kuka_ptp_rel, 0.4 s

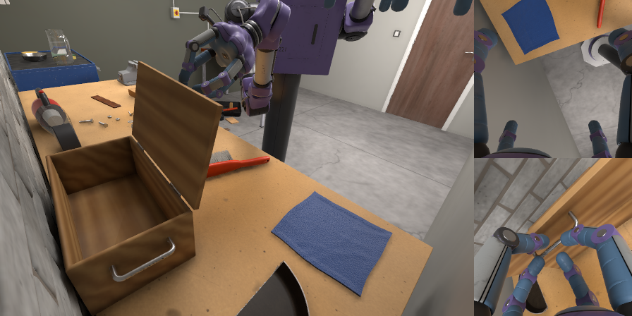R joints 33 -12 113 -19 -115 -117, 652 -393 323, 50 -71 -50, -28 41 -87, 22, tips 0 -21 177, 29 0 176, 0 20 176, -33 0 176. L joints 116 -20 2 79 -158 156, 685 -7 500, 0 0 -100, -44 -90 0, 195, tips 0 110 179, 110 0 179, 0 -110 179, -110 0 179. Camera 1196 -324 478, -84 7 -54, 5 100 5

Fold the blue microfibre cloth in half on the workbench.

R: PTP_REL {A1 -0.05, A2 -0.66, A3 0.36, A4 -0.68, A5 0.09, A6 -0.46}
R: GRIP(40.0)
R: SET_thumb({thumb_x 0.0, thumb_y -3.3, thumb_z 0.8})
R: SET_index({index_x -2.8, index_y 0.2, index_z 1.3})
R: SET_middle({middle_x 0.1, middle_y 3.1, middle_z 1.4})
R: SET_ring({ring_x -1.7, ring_y 0.3, ring_z 1.0})
L: PTP_REL {A1 0.08, A2 0.01, A3 -0.13, A4 -0.12, A5 0.16, A6 -0.16}
